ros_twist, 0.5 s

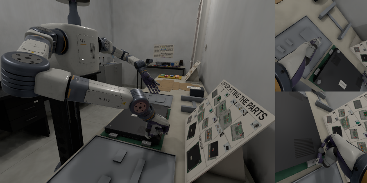R 605 -188 17, 2 2 -100, 63 77 3, 14, tips 18 27 107, 18 67 108, 7 45 70, -10 41 63, -22 40 56. L 465 256 110, 30 -81 -50, -54 -58 61, 30, tips 56 -104 74, 27 -143 97, 4 -154 102, -18 -145 97, -40 -123 85. Base. Camera 688 -690 380, -31 90 -30, 94 33 3

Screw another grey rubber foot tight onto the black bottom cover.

right_twist: {linear: {x: 0.000, y: 0.000, z: 0.000}, angular: {x: 0.00, y: 0.00, z: 0.00}}
right_gripper: {position: 0.002}
right_thumb: {thumb_x: -0.015, thumb_y: 0.017, thumb_z: -0.001}
right_index: {index_x: 0.013, index_y: -0.020, index_z: -0.003}
right_middle: {middle_x: 0.000, middle_y: 0.000, middle_z: 0.000}
right_ring: {ring_x: 0.000, ring_y: 0.000, ring_z: 0.000}
right_little: {little_x: 0.000, little_y: 0.000, little_z: 0.000}
left_twist: {linear: {x: 0.000, y: 0.000, z: 0.000}, angular: {x: 0.00, y: 0.00, z: 0.00}}
left_gripper: {position: 0.029}
left_thumb: {thumb_x: 0.000, thumb_y: 0.000, thumb_z: 0.000}
left_index: {index_x: 0.000, index_y: 0.000, index_z: 0.000}
left_middle: {middle_x: 0.000, middle_y: 0.000, middle_z: 0.000}
left_ring: {ring_x: 0.000, ring_y: 0.000, ring_z: 0.000}
left_little: {little_x: 0.000, little_y: 0.000, little_z: 0.000}
cmd_vel: {linear: {x: 0.000, y: 0.000}, angular: {z: 0.000}}
